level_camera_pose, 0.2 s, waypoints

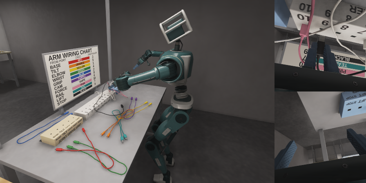R -2 392 1627, -61 77 19, -31 0 -95, 110. L -226 488 1240, -75 62 25, -32 0 -95, 15. Base. Camera 598, 1 39 92, 100 -3 0
R499598657439577519469500405110 L443622560425562525468500405015 B500500500

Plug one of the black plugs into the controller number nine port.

L443622560425562525468500405000
